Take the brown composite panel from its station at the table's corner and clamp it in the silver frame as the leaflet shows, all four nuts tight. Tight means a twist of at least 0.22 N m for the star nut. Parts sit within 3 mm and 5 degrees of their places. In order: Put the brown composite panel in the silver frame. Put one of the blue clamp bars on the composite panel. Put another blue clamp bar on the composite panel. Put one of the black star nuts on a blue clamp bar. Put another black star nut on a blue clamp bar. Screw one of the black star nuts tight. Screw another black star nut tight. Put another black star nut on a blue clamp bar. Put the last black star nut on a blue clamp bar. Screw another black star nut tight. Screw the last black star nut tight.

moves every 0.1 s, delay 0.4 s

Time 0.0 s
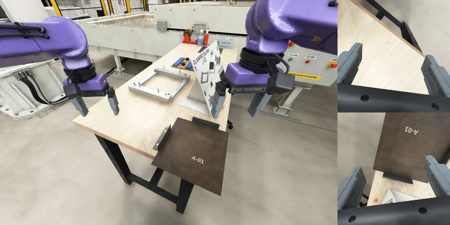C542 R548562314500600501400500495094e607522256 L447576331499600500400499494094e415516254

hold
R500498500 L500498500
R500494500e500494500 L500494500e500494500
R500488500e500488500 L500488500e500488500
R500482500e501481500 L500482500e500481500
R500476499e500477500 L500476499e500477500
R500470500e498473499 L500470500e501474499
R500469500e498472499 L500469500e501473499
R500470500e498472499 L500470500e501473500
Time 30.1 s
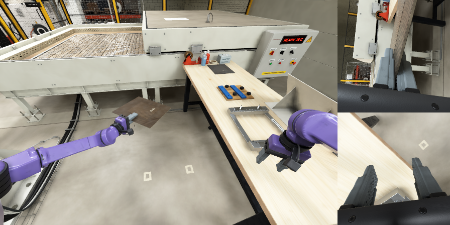C542 R597620306500600501411500545056e638574232 L456633390546516587493599485007e388587280

B528497422
B527497425
B527497428
B526497432
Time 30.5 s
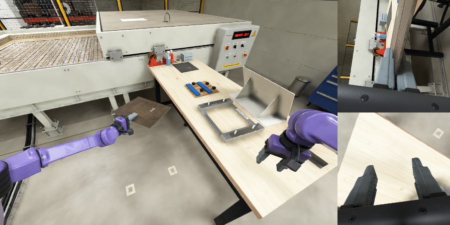C542 R598619306500600501411500545056e638574232 L456633390546516587493599485007e389587280

B524498435
R500500500 B523498439
B522498441
L500498498 B521498443
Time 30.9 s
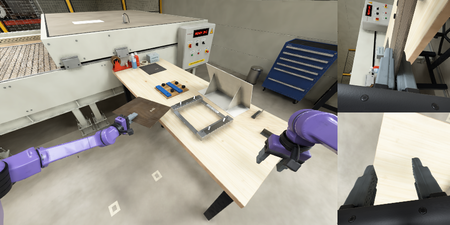C542 R598620306500600501411500545056e638573232 L456634390546516587493599485007e389587279

B519498447
B518498451
B517498456
R499499499 L499498499 B516498460
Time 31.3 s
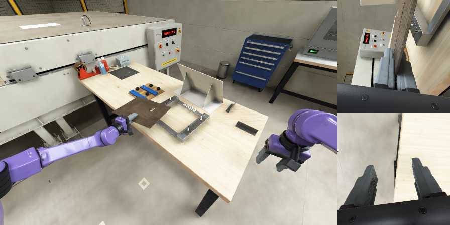C542 R597620306500600501411500545056e638574232 L456634390546516587493599485007e389587279

L499498499 B514499464
B512499468
B510499471
B509499474
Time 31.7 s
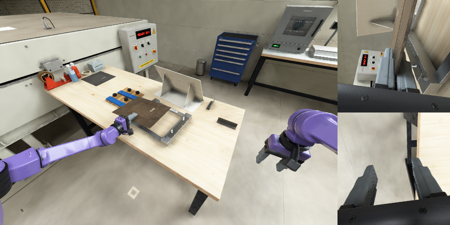C542 R597620306500600501411500545056e638574232 L456634390546516587493599485007e388588279

B507499479
L500498499 B505499484
R499500500 L498499499 B504499488
L498498498 B502499491
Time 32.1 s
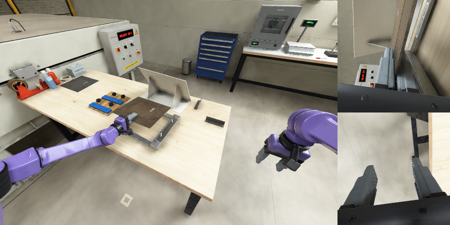C542 R597620306500600501411500545056e638574232 L456634390546517587493599485007e388587279

hold
hold
hold
hold
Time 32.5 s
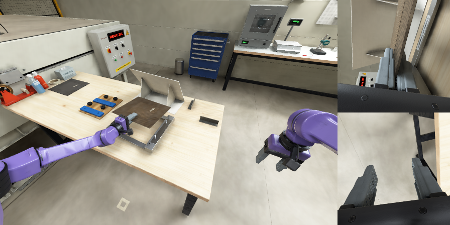C542 R597620306500600501411500545056e638574232 L456634390546517587493599485007e388587279

hold
hold
hold
hold
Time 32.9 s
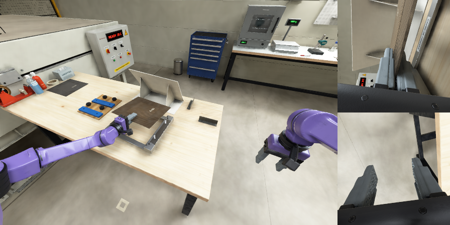C542 R597620307500600501411500545056e638574233 L456633390546516587493599485007e388587279

L495504494 B500500500
L490510490501499500500
L485517486501498500500
L486519486
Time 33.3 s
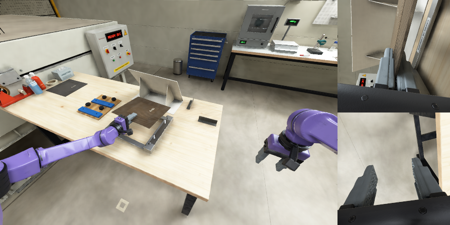C542 R597620307500600501411500545056e638574233 L455634390546516587493599485007e388587279

L490520489
L494522493501499500500
L497521497
L499519498
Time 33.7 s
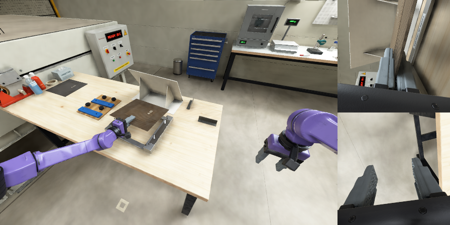C542 R597620307500600501411500545056e638574233 L452638387545516588493599485007e387589277

L499511499
hold
hold
L500498500
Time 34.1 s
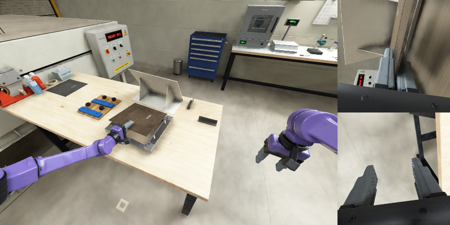C542 R597620307500600501411500545056e638574233 L450645385544516588493599485007e386592276

hold
L500499500
L500502500
L501506500
L501509500502501499500
